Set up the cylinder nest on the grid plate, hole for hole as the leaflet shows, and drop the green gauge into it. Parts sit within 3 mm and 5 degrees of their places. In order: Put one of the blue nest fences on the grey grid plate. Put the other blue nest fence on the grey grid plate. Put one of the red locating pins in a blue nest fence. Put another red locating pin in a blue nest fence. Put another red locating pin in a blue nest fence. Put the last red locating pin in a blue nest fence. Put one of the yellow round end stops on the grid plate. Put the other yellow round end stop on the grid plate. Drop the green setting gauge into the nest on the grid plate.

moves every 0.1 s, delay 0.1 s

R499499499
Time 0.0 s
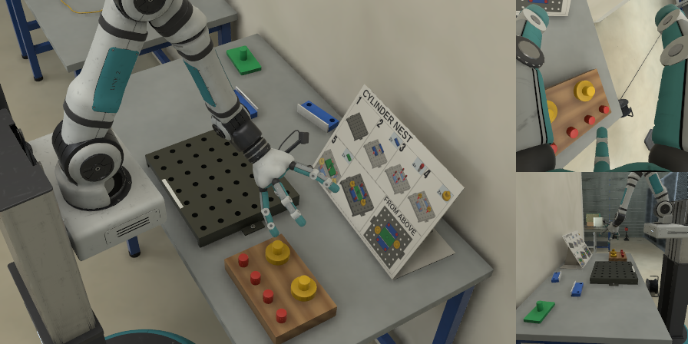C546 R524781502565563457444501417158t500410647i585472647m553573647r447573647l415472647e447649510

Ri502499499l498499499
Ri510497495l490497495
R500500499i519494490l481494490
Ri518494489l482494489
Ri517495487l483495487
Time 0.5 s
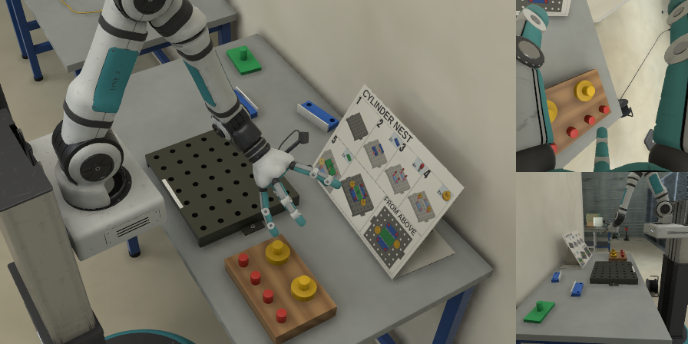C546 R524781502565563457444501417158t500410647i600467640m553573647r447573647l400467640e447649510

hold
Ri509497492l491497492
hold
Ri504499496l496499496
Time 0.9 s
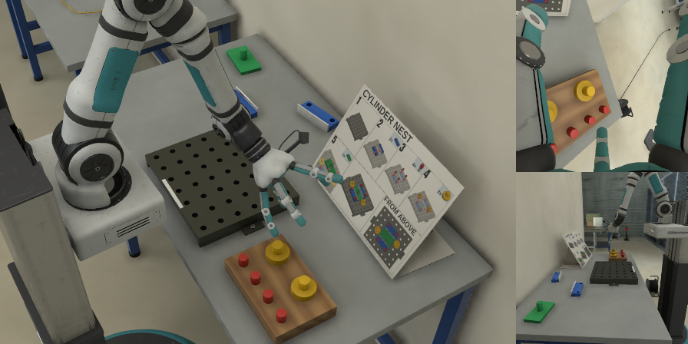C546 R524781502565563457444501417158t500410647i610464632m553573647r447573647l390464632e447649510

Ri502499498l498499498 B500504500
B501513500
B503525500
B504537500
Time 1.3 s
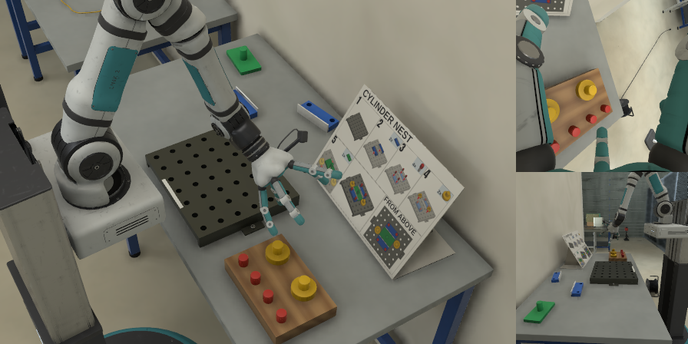C546 R522782504565563457444501417158t500410647i613463629m553573647r447573647l387463629e446649512

B505547500
B506555500
B507560500
B507562500
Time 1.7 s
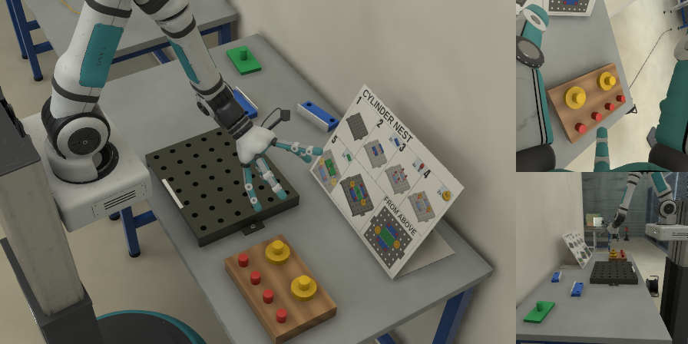C546 R512781524565563457444501417158t500410647i613463629m553573647r447573647l387463629e437649529

B507561500
B506558500
B505552500
B504544500
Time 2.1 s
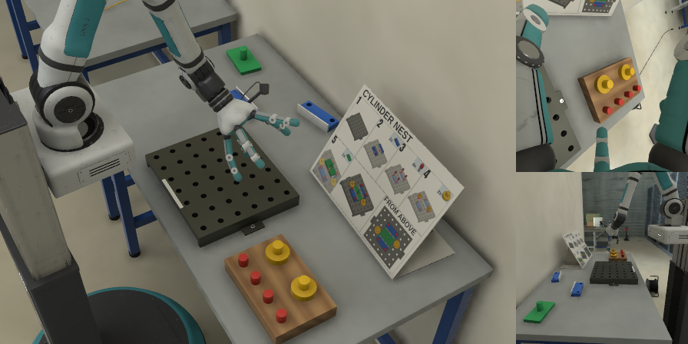C546 R500781548565563457444501417158t500410647i613463629m553573647r447573647l387463629e425649552

B503533500
B502521500
B501509500
hold
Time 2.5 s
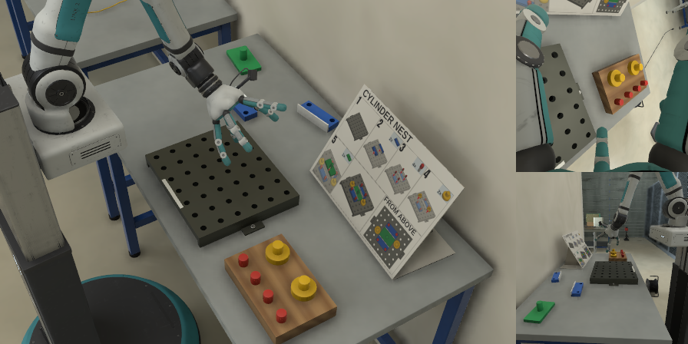C546 R494781559565563457444501417158t500410647i613463629m553573647r447573647l387463629e418649565

hold
hold
hold
R498495502508504500500t500502500m499499500r501499500
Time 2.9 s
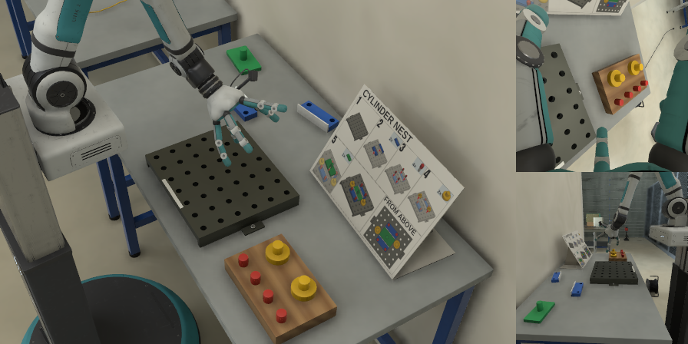C546 R495781558565563457444501417158t500410647i613463629m553573647r447573647l387463629e418649566

R497491504518508500500t500505500m497496500r503496500
R495487505526513501500t500508500m495493500r505493500
R495485506531517503500t500510500m494492500r506492500
R496485508529517504500t500510500m494492500r506492500
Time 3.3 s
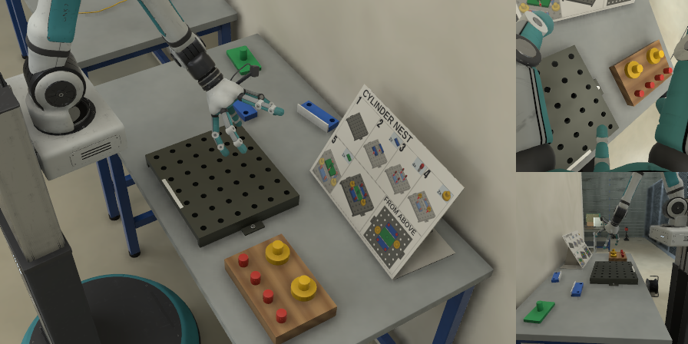C546 R493778561558574468433523430149t500417647i613463629m548567647r452567647l387463629e410645560

R497487507524515504500t500508500m494492500r506492500
R497489507521515504500t500505500m494492500r506492500
R497489506519515504500t500505500m494491500r506491500
R497489506518515504500t500506500m494491500r506491500
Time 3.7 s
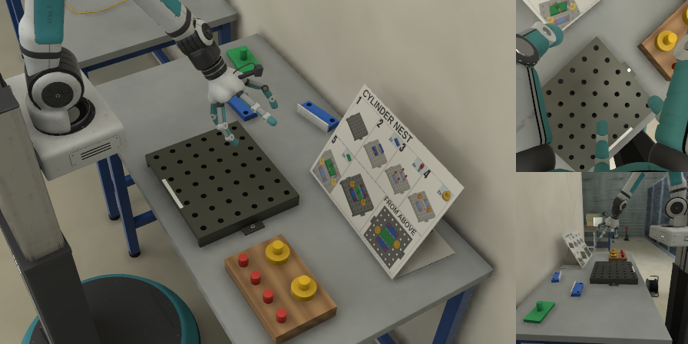C546 R491773565548586484417538459126t500427647i613463629m541557647r459557647l387463629e399642553

R497490506517515504500t500507500m494491500r506491500
R496490506517516506500t500508500m494491500r506491500
R496489507517518507500t500508500m493491500r507491500
R496488507517519507500t500508500m493491500r507491500
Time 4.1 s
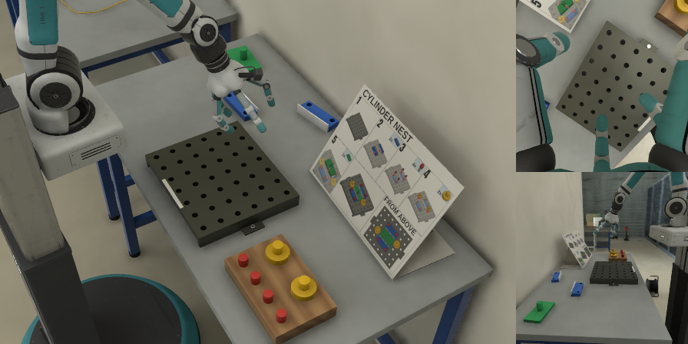C546 R490768568539592496408539490102t500436647i613463629m534546647r466546647l387463629e394641551

R497490506515516506500t500508500m493491500r507491500
R498492505512513505500t500508500m497496500r503496500
R498495503506507504500t500509500m497495500r503495500
R499498501502502502500t500510500m497496500r503496500
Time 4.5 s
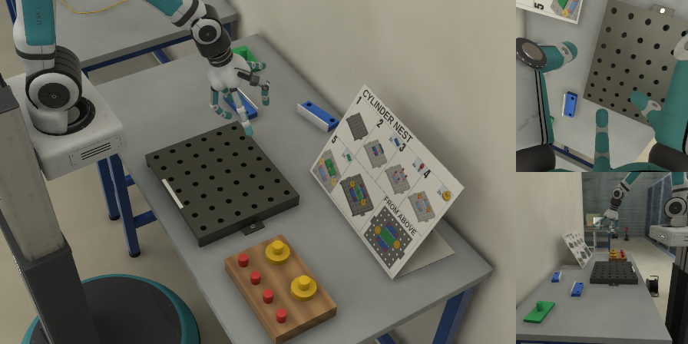C546 R488765571532595507406530517081t500447647i613463629m527537647r473537647l387463629e392641550

Rt500504499m499499499r501499499
Rt500507498i499501501m495494498r505494498l501501501
Rt500502500m499499500r501499500
hold
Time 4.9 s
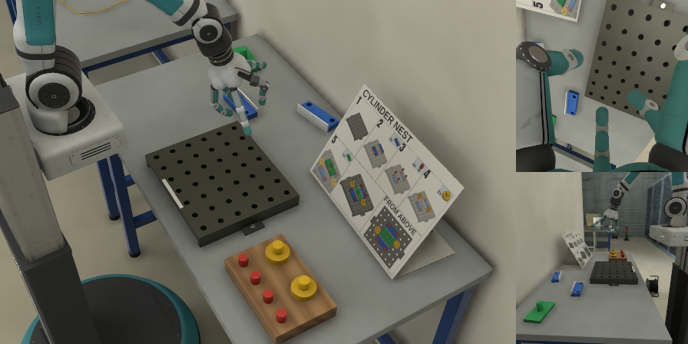C546 R488765571531595507406529518067t500456646i612464630m524533646r476533646l388464630e392641550

R499499498t500506499i498500501m498496499r503496499l502500501
R499499497t500502500i501499499m501501500r499501500l499499499
hold
hold
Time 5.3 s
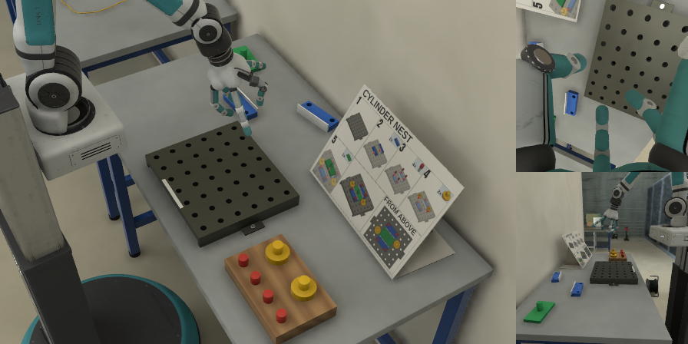C546 R488764571531595507406529518064t500459646i612463629m523532646r477532646l388463630e392641550

R500500499
hold
R500501499
R500505499e500506500
R500511499e499513500
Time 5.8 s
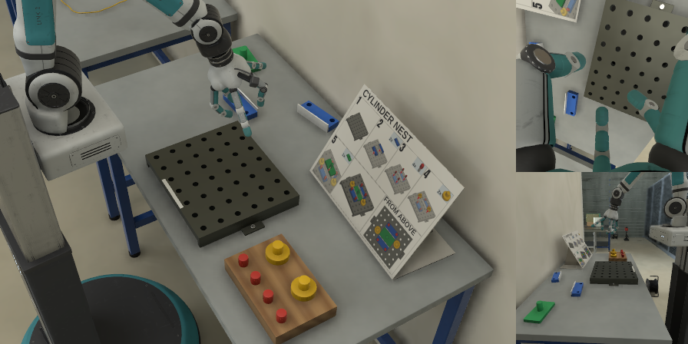C546 R488765571531595507406529518068t500458646i613463629m525534646r476534646l387463629e392641550

R499517500e499519500
R499522500e501521500
R500527499e505522501
R500525499e503521501
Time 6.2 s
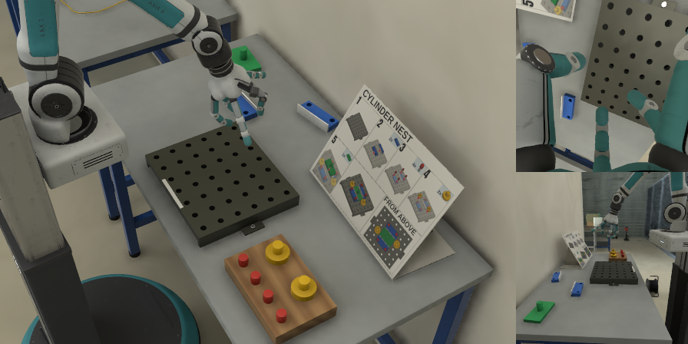C546 R488774571531595507406529518068t500458646i613463629m525534646r476534646l387463629e392648550

R500521499e500521500
R500519499e499521500
R500519499e499521500
R500520499e499521500
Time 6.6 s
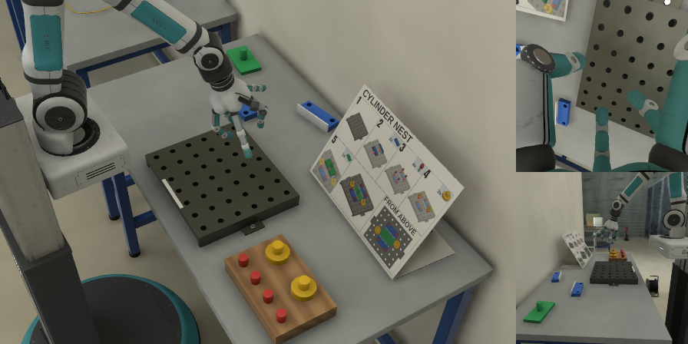C546 R488784571531595507406529518068t500458646i613463629m525534646r476534646l387463629e393657550

R500522499e500521500
R499521499e500521500
R499520500e499520500
R500519500e500520500
